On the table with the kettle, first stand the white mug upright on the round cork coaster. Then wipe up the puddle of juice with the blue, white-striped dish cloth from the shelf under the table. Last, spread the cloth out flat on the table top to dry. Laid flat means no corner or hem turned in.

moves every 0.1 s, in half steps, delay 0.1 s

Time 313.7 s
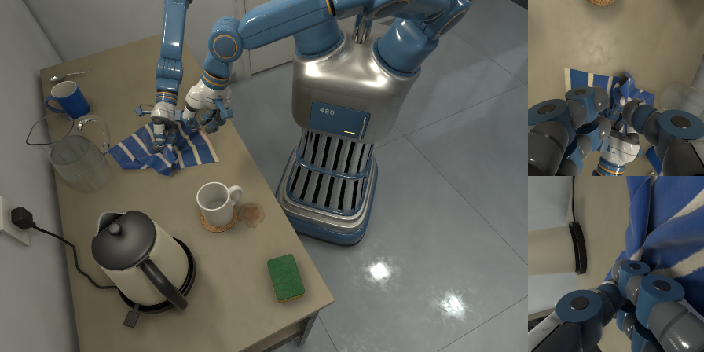C556 R418681407491547412505588546000t500500613i517506618m481506618e442611515 L456646394461590482428458445010t500517616i515485617m485484618e552578413

L511506511516468497500
L511506511516468497500
L511506509514472497500
L507502505508484499500
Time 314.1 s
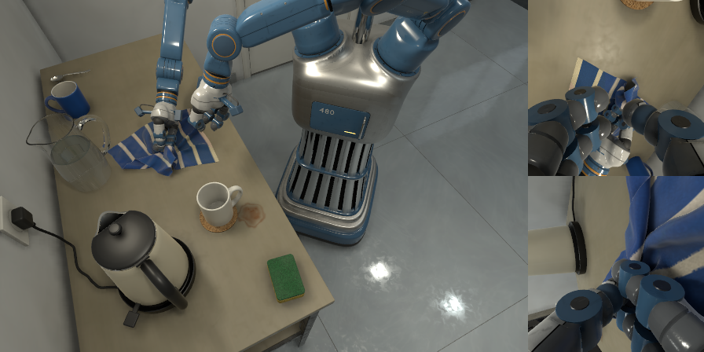C556 R418681407491547412505588546000t500500613i517506618m481506618e442611515 L459648396468593484443467424010t500517616i515485617m485484618e550577415

L502500504504494500500
hold
hold
L504502504506488499500
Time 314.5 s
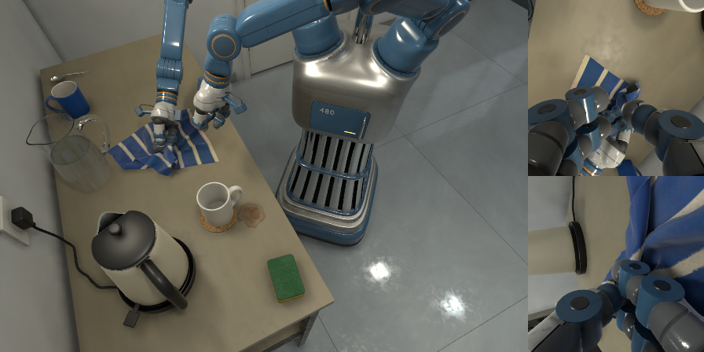C556 R418681407491547412505588546000t500500613i517506618m481506618e442611515 L459648397469594486449471419010t500517616i515485617m485484618e550577415

L509504509512474497500
L511506511516470497500
L511506509516472497500
L509504505508482497500
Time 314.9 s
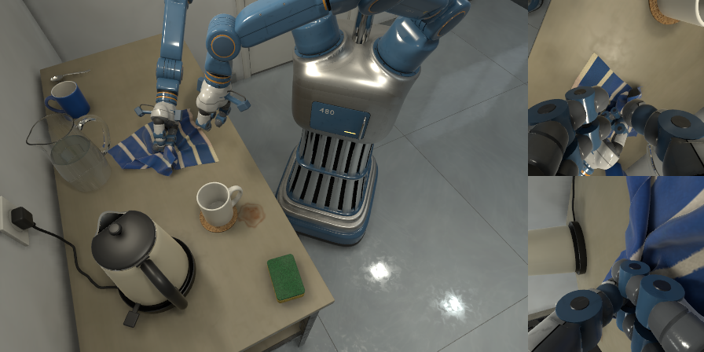C556 R418681407491547412505588546000t500500613i517506618m481506618e442611515 L461649399473596489462478410010t500517616i515485617m485484618e550577416

L502500504502494500500
hold
L500500500
hold
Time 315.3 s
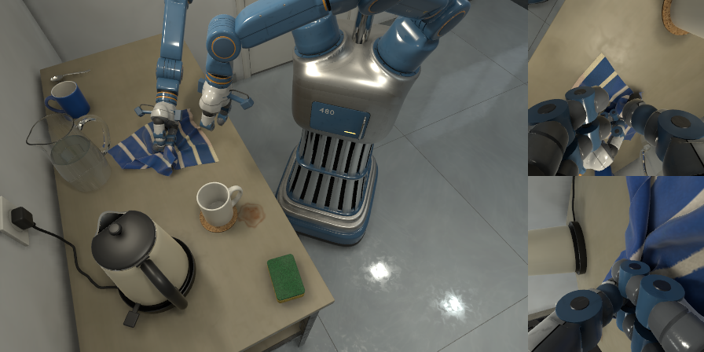C556 R418681407491547412505588546000t500500613i517506618m481506618e442611515 L462650399474596490470482406010t500517616i515485617m485484618e549577416

hold
hold
L500500500
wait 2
R503502508512498503500t500506496
R505506516522496504500t500505496i498495497m504495497
R506508518527494506500t500505497i498495498m504496498
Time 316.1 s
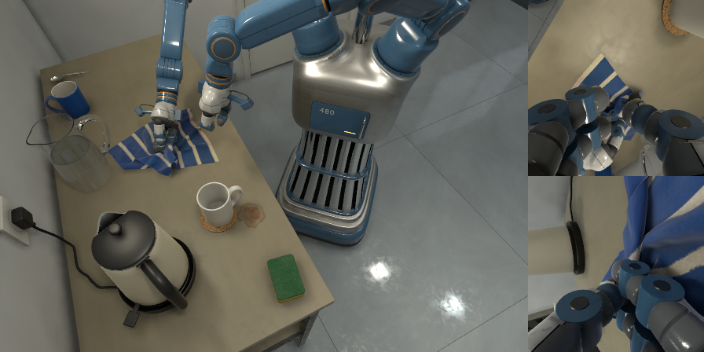C556 R419682408491550414504587550000t500500613i517506618m481506618e443608514 L462650399474596490470482406010t500517616i515485617m485484618e549577416

R506510518529494505500t500504497i498496498
R505508516529492505500
R503508514529492505500i498496498m504496498
R503508512529492505500
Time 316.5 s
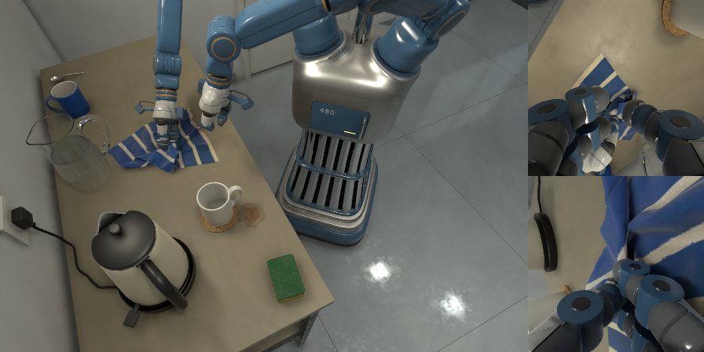C556 R420684411493566425497575567000t500500613i517506619m481506618e444592502 L462650399474596490470482406010t500517616i515485617m485484618e549577416

R503508512529492505500
R501502508518496504500t500503498m504497499
hold
hold
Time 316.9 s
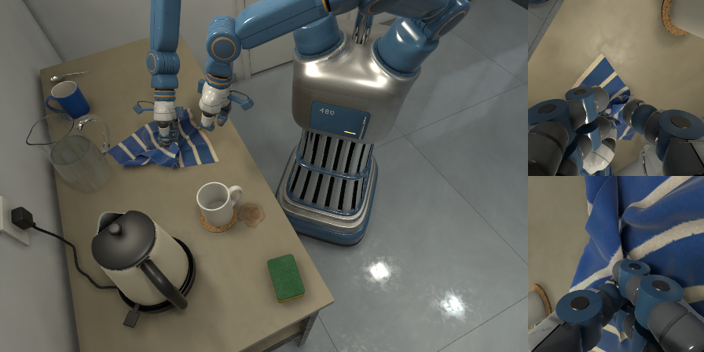C556 R420685413493578438491561579000t500500613i517506619m481506619e448581487 L462650399474596490470482406010t500517616i515485617m485484618e549577416

hold
R502500500
Ri498495498m504495498
hold
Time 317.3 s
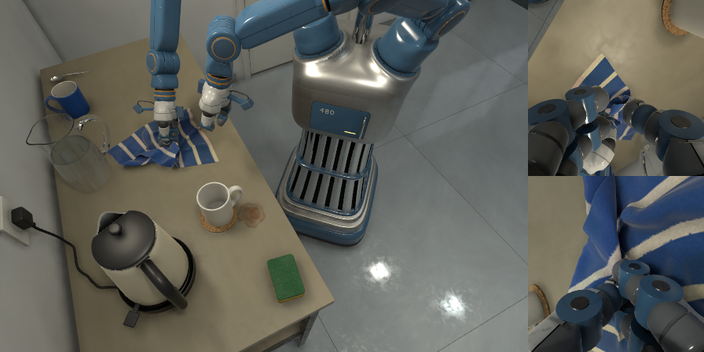C556 R420685414493579439491561579000t500499614i517506619m481506619e448580486 L462650399474596490470482406010t500517616i515485617m485484618e549577416

hold
Ri498494497m504494497 L490534501502500500500
L480570500506500499500
L476582498506500499500
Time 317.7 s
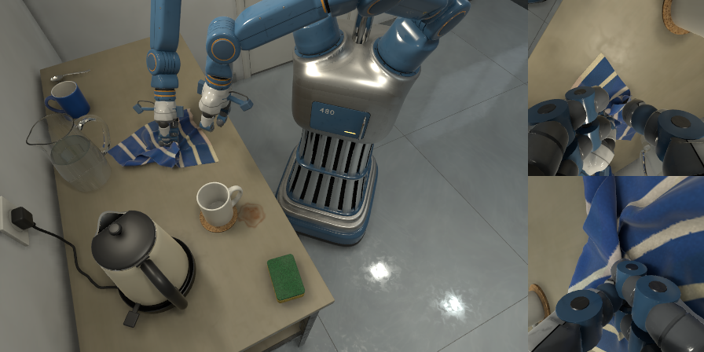C556 R420685414493579439491561579000t500499614i517505618m481506618e448580487 L461653399474596491470483406010t500517616i515485617m485484618e548579416

L474578498506500499500
L476576500506500499500
L476576502506500499500
L478570500504500500500
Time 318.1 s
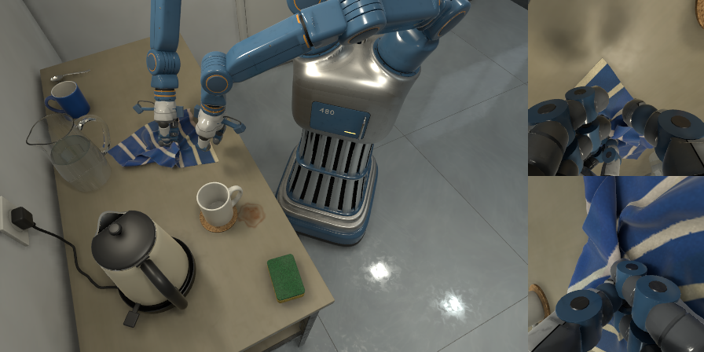C556 R420685414493579439491561579000t500499614i517505618m481505618e448580487 L455671399476597496469488406010t500517616i515485617m485484618e541594414

L482562500504502500500
L486544501
L490528501
L494512501500500502500
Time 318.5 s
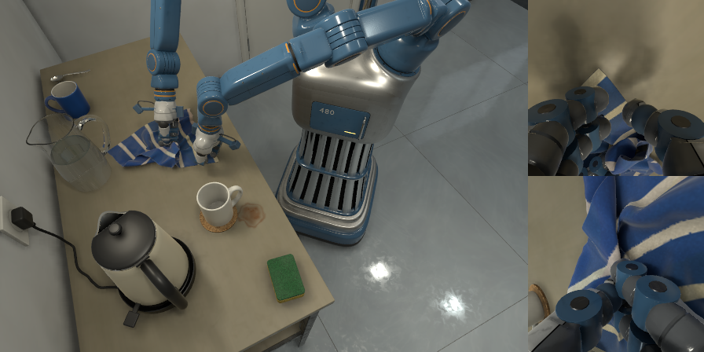C556 R420685414493579439491561579000t500499614i517505618m481505618e448580487 L451685399476597499468492405010t500517616i515485617m485484618e536609416

L498504500
hold
hold
hold
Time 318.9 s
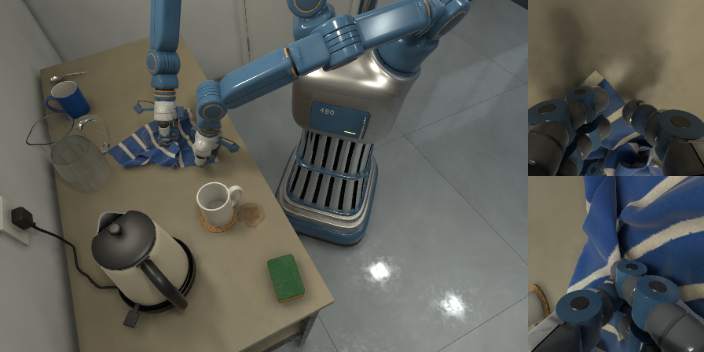C556 R420685414493579439491561579000t500499614i517505618m481505618e448580487 L450687399476597500469492405010t500517616i515485617m485484618e535611417

L500502500
L500504500
L500506500
L500506500
L502506502
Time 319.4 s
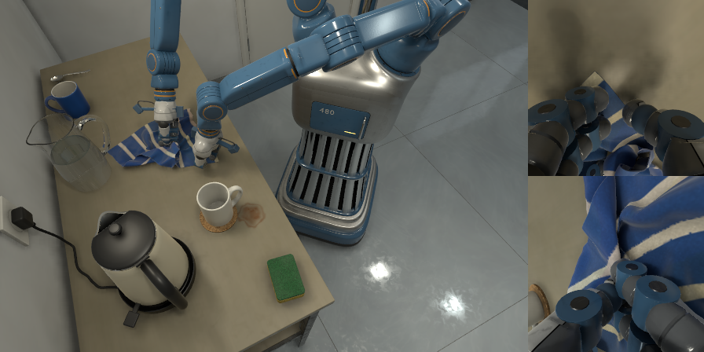C556 R420685414493579439491561579000t500499614i517505618m481505618e448580487 L450687399475597500469492405010t500517616i515485617m485484618e535611417

L506506503i500499501
L512506503
L518506504
L525506508i502496503
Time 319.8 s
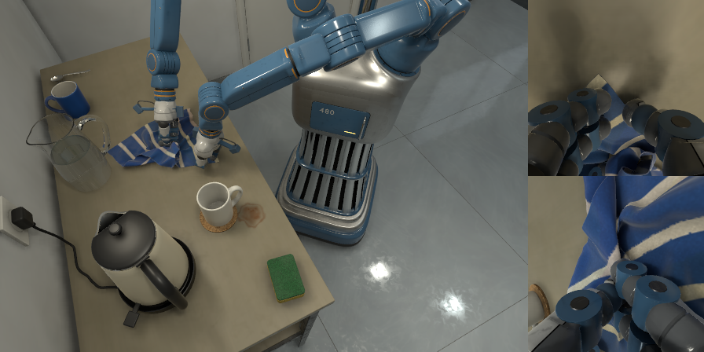C556 R420685414493579439491561579000t500499614i517505618m481505618e448580487 L451688399475597499469491405008t500517616i513487616m485484618e536610416

L529508509i503495503
L531510509i503494504
L531512507i504492504
L531512507i504490505
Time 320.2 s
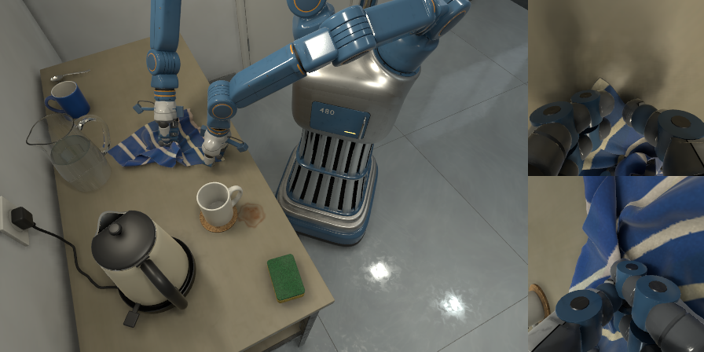C556 R420685414493579439491561579000t500499614i517505618m481505618e448580487 L456688401475597499469491405007t500517616i512490615m485484618e539604412

L531514509i505489506
L529514509i505487506
L527516508i506486507
L521516506i506484507
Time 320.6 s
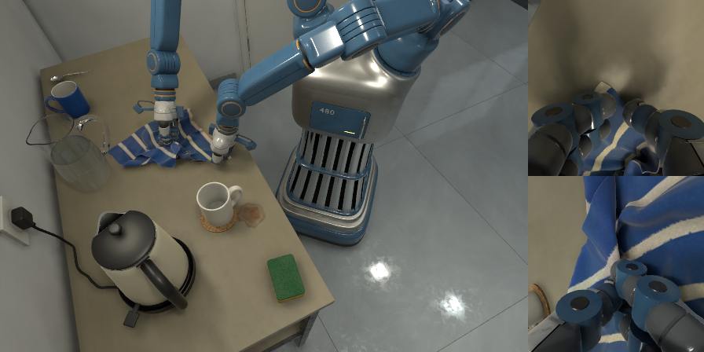C556 R420685414493579439491561579000t500499614i517505618m481505618e448581487 L462689402475597499469491405007t500517616i511491614m485484618e543598410

L516516505i507483508
L512516503i508482508
Li509480508
Li510479508
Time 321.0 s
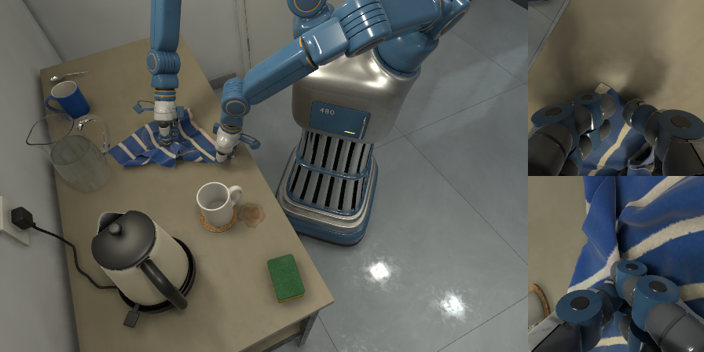C556 R420685414493579439491561579000t500499614i517505618m481505618e448581487 L464689403475597499469491406007t500517616i511490614m485484618e544596410

Li510478508
Li511477508
Li512476509
Li512476509
Li513475508
